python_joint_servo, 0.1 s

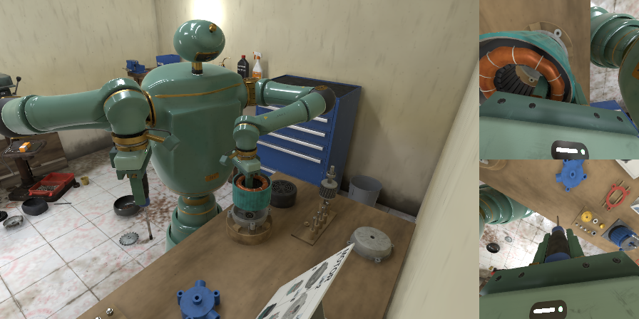R joints 130 66 -103 111 151 -124 28, 425 -332 312, 0 0 -100, 87 -49 0, 29. L joints 105 16 -102 121 119 -94 34, 340 22 149, 0 0 -100, -99 14 0, 33. Torso joints 308. Base. Camera 971 -456 676, -72 52 -47, 58 82 1
right.servo_j([2.267, 1.147, -1.803, 1.940, 2.637, -2.165, 0.496])
right.gripper.move(0.029)
left.servo_j([1.830, 0.285, -1.776, 2.108, 2.071, -1.637, 0.588])
left.gripper.move(0.033)
torso.move(0.308)
base.move(0.000, 0.000, 0.000)

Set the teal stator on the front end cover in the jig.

right.servo_j([2.264, 1.151, -1.803, 1.946, 2.633, -2.162, 0.496])
right.gripper.move(0.019)
left.servo_j([1.825, 0.276, -1.784, 2.138, 2.025, -1.629, 0.627])
left.gripper.move(0.000)
torso.move(0.310)
